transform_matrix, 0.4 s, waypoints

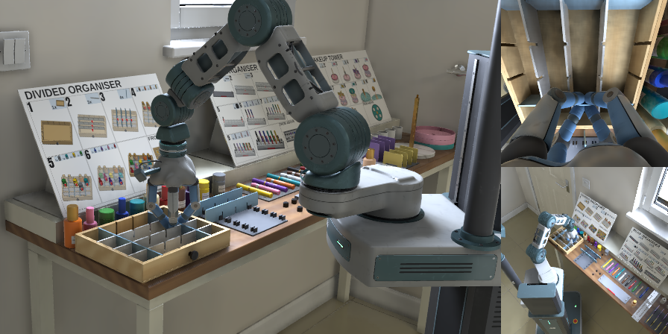R 491 -164 42, -3 -3 -100, -2 -100 3, 6, tips 0 -12 157, 13 0 157, 0 12 157, -12 0 157. Base. Camera 512 1222 589, -13 -95 -29, -99 12 5
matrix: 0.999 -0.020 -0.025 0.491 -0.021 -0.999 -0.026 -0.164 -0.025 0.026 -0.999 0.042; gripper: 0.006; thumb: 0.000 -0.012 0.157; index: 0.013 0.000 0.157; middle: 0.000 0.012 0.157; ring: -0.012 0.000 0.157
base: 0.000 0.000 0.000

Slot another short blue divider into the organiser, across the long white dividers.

matrix: 0.999 -0.019 -0.026 0.491 -0.020 -0.999 -0.025 -0.164 -0.025 0.026 -0.999 0.044; gripper: 0.013; thumb: 0.000 -0.017 0.157; index: 0.017 0.000 0.157; middle: 0.000 0.016 0.157; ring: -0.017 0.000 0.157
